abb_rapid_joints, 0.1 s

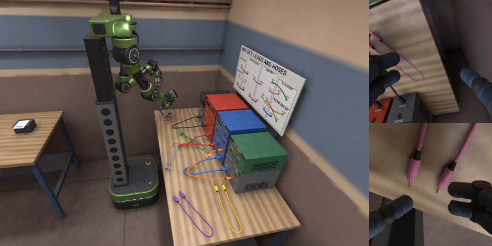R joints -48 24 49 38 -84 93, 340 157 53, -14 -21 -97, 67 -74 7, 36, tips 0 -27 130, 12 26 130, -12 26 131. L joints 36 -22 138 -10 -76 -147, 331 394 275, 19 -9 -98, 42 91 0, 70, tips 0 44 144, 12 -43 145, -12 -43 145. Torso joints 778. Base. Camera 160 -1420 1061, 19 80 -56, 98 -20 4
T_ROB_R: MoveAbsJ [-47.8,24.0,48.6,37.8,-83.6,93.2], vmax, fine, tool0;
T_ROB_R: g_MoveTo 36.2;
T_ROB_R: Set_thumb [0.0,-27.3,129.6];
T_ROB_R: Set_index [11.5,26.1,130.5];
T_ROB_R: Set_middle [-11.5,25.9,131.0];
T_ROB_L: MoveAbsJ [35.7,-22.0,138.0,-10.4,-75.7,-147.5], vmax, fine, tool0;
T_ROB_L: g_MoveTo 70.4;
T_ROB_L: Set_thumb [0.0,44.4,143.9];
T_ROB_L: Set_index [11.5,-43.0,145.2];
T_ROB_L: Set_middle [-11.5,-43.2,145.0];
Set_torso [777.6];
Set_base [0.0,0.0,0.0];

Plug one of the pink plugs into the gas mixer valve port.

T_ROB_R: MoveAbsJ [-47.0,22.2,50.1,41.3,-76.4,98.6], vmax, fine, tool0;
T_ROB_R: Set_thumb [0.0,-27.2,129.6];
T_ROB_R: Set_index [11.5,26.8,130.5];
T_ROB_R: Set_middle [-11.5,26.6,131.1];
T_ROB_L: g_MoveTo 70.5;
T_ROB_L: Set_thumb [0.0,44.5,143.9];
T_ROB_L: Set_index [11.5,-43.1,145.1];
T_ROB_L: Set_middle [-11.5,-43.3,144.9];
Set_base [0.0,-0.2,0.0];
